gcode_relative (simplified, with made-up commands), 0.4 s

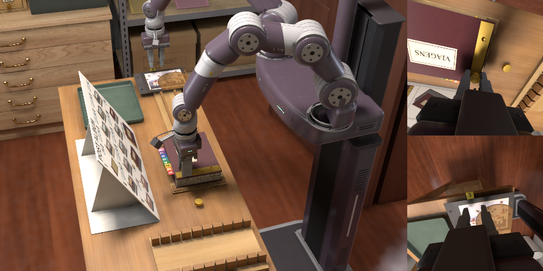R 376 -514 925, 0 1 -100, -100 5 0, 28. L 451 79 929, 0 0 -100, 3 100 0, 23. Base. Camera 842 1344 2129, -26 -73 -63, -95 32 2

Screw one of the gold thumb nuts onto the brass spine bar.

T2 G91 G1 X0.0 Y-0.1 Z0.0 A0.3 B0.1 C-0.2 S15.6
